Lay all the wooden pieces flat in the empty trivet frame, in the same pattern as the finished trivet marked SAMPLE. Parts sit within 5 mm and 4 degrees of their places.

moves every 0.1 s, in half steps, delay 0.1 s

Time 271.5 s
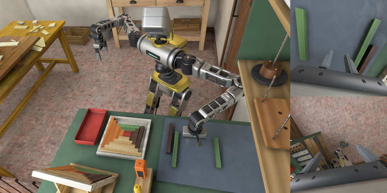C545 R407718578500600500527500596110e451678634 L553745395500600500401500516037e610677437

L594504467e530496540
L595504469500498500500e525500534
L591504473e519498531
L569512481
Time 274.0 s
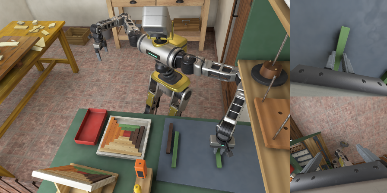C545 R407718578500600500527500596110e451677634 L580750386500600500401500515021e616675446

L458472519500516500500
L435480529500526500500e496506493
L418484538500532500500e491510484
L412490543500534500500
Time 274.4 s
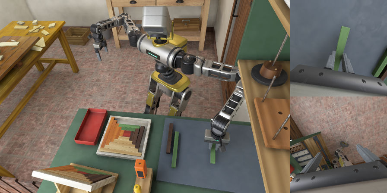C545 R407718578500600500527500596110e451677634 L569745391500600500405500530021e615676445

L410494543501534501500
L411498541501534501500
L410500540500536500500
L408502541500536500500
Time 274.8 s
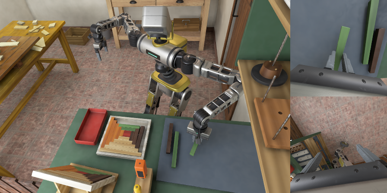C545 R407718578500600500527500596110e451677634 L549744401500600500416500554021e609677436

L407502543500534500500
L411500541501534501500
L413500540501534501500
L414498542500534500500
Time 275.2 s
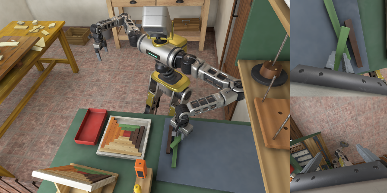C545 R407718578500600500527500596110e451677634 L529744410500600500434500575021e597679424

L414496542500534500500
L411498541501534501500
L411500541500534500500e409506458
L412500543500536500500
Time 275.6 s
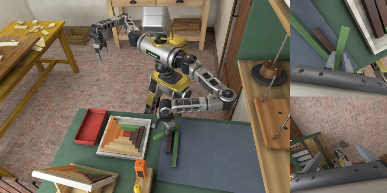C545 R407718578500600500527500596110e451677634 L509744419500600500456500590021e578682414

L412498543501536501500
L411498544501534501500
L409500546500534500500
L409500546500534500500
